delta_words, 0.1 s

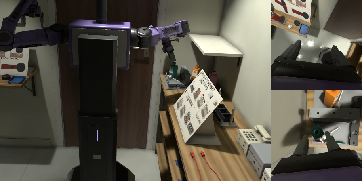R 323 657 2094, 43 90 11, 24 0 -97, 52. L -631 378 1788, -15 90 41, 98 7 21, 94. Base. Camera 828, 2 41 91, 100 -5 0

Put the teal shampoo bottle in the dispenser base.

R right 2 down 2 away 1 ccw 1 tipright 1 L right 0
